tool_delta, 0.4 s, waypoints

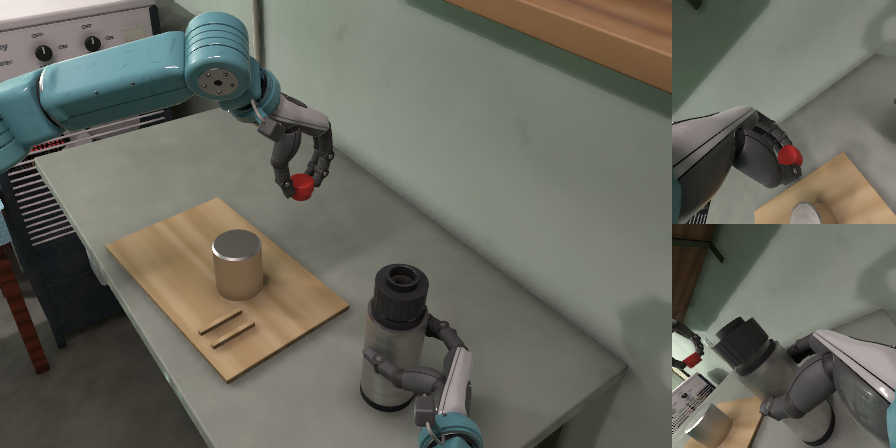R 95 569 508, -64 17 75, 76 -1 65, 64, tips 15 9 124, 21 88 126, 4 88 125. L -28 453 675, 1 100 0, -70 0 -71, 27, tips 15 -25 124, 21 -67 125, 4 -67 125. Camera 673, 2 61 79, 100 -4 0

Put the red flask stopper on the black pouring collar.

R500500500500500500485t503538492i499476497m500486498 L554509484501500472485t502481495i499513496m500505498
